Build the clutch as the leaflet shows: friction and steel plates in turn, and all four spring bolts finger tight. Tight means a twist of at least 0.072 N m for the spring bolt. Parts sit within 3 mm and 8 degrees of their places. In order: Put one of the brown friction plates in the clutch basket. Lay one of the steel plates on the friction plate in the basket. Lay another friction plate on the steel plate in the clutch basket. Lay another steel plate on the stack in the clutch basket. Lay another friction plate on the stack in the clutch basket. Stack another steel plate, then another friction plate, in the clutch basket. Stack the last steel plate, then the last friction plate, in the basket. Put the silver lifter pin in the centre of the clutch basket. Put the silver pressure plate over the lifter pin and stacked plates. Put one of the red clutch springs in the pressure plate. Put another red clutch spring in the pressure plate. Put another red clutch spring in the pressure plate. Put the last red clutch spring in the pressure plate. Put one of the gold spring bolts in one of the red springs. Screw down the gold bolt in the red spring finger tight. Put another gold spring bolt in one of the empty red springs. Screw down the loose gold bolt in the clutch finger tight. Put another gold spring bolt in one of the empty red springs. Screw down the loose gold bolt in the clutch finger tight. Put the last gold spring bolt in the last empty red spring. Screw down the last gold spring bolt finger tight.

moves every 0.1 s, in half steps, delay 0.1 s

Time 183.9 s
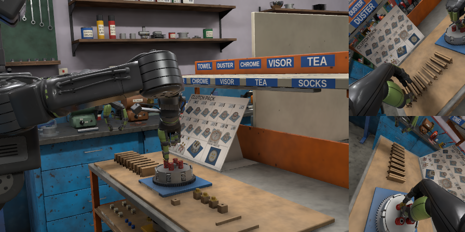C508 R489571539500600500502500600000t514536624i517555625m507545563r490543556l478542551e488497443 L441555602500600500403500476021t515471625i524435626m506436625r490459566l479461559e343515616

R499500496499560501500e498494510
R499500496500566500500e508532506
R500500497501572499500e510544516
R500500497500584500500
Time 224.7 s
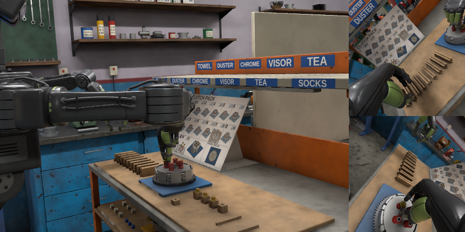C508 R489573539500600500462500593008t515530624i515564626m507543574r490540566l479539560e491519443 L441555602500600500403500476021t515471625i524435626m506436625r490459566l479461559e343515616

hold
Rt500505500i501494499
R500498497t500504499i501493498
Rt501507497i502490496m500500498r500500498l500500498
Rt501508497i502490497m500500497r500500497
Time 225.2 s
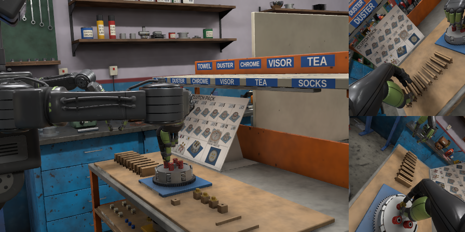C508 R489572539500600500462500593000t515535624i516557625m507543573r490540566l479539559e491518443 L441555602500600500403500476021t515471625i524435626m506436625r490459566l479461559e343515616

Rt501508497i502490497m500500497r500500497l501500497
Rt501509498i502490497m500500497r500500497
R499500496500510500500t501510497i501489496m500500497l501501498
R497502497500528500500t501511497i501488496m500500497r500501498l500501498
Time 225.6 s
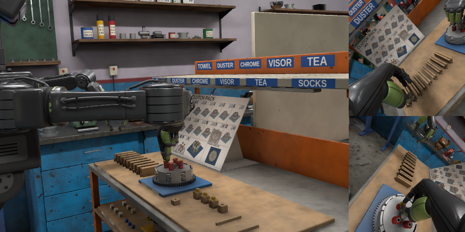C508 R489572539500600500463500593000t515535624i517556625m507543570r490540562l479539556e491518443 L441555602500600500403500476021t515471625i524435626m506436625r490459566l479461559e343515616

R497502497500544500500t502513496i502487495m500500497r500501498
R500502497500554500500t503514495i502487495r500501498l500501498
R502502496500558500500t504516495i502486495m500501498r500501498
R502502496500558500500t505517494i502485494m500501498r499501498l500501498
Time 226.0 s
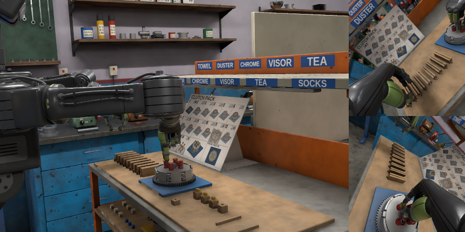C508 R489572539500600500497500600000t512535624i516555625m507544567r490541560l479540554e491514440 L441555602500600500403500476021t515471625i524435626m506436625r490459566l479461559e343515616

R502502496500560500500t506518494i503484494m500501498r499501498
R502502496500560500500
R502502496500556500500t507519493i503484493m500500498r500501498l500501499
R500502494499548499500
